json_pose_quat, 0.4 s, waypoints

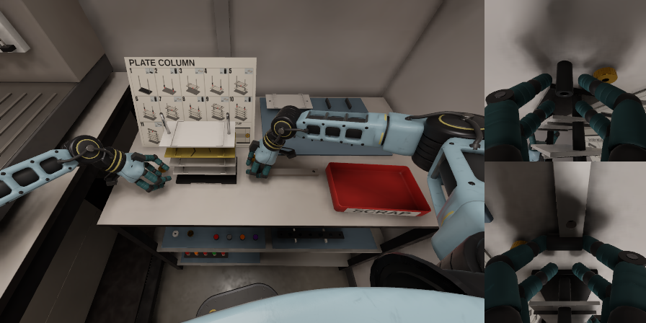R 489 -147 21, 9 33 -94, -97 26 -1, 31, tips 19 -24 130, 19 23 130, -19 16 129, -19 -17 129. L 519 147 37, 8 -57 -82, 99 14 0, 28, tips 18 22 131, 19 -23 131, -19 -20 131, -19 21 131. Base. Camera 126 -18 575, 58 -14 -80, -24 -97 0
{"right": {"position": [0.489, -0.147, 0.021], "rotation": [0.138, -0.600, 0.781, 0.103], "gripper": 0.031, "thumb": [0.019, -0.024, 0.130], "index": [0.019, 0.023, 0.130], "middle": [-0.019, 0.016, 0.129], "ring": [-0.019, -0.017, 0.129]}, "left": {"position": [0.519, 0.147, 0.037], "rotation": [0.227, 0.625, 0.720, -0.198], "gripper": 0.028, "thumb": [0.018, 0.022, 0.131], "index": [0.019, -0.023, 0.131], "middle": [-0.019, -0.020, 0.131], "ring": [-0.019, 0.021, 0.131]}, "base": [0.000, 0.000, 0.000]}

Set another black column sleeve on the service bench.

{"right": {"position": [0.489, -0.147, 0.038], "rotation": [0.138, -0.601, 0.780, 0.103], "gripper": 0.016, "thumb": [0.019, -0.020, 0.130], "index": [0.019, 0.018, 0.129], "middle": [-0.019, 0.018, 0.129], "ring": [-0.019, -0.019, 0.129]}, "left": {"position": [0.519, 0.150, 0.045], "middle": [-0.019, -0.022, 0.131], "ring": [-0.019, 0.022, 0.131]}}
